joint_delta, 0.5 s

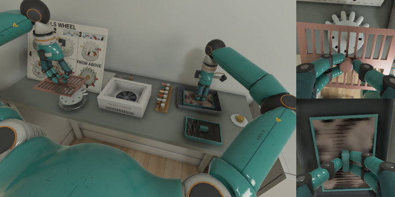R joints 134 68 -82 81 104 -96 -144, 610 -224 839, 0 0 -100, -99 -12 0, 10, tips 0 -14 145, 12 14 146, -12 13 146. L joints 152 104 -77 119 -57 112 -34, 385 322 947, -1 0 -100, 4 -100 0, 11, tips 0 18 145, 12 -9 146, -12 -11 146. Torso joints 241. Base. Camera -19 -130 1326, 73 17 -67, 28 -96 6

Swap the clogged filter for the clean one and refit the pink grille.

R500500500500500500500520t500488500i500508500m500509500 L500500500500500500500489t500480491i500514493m500520490
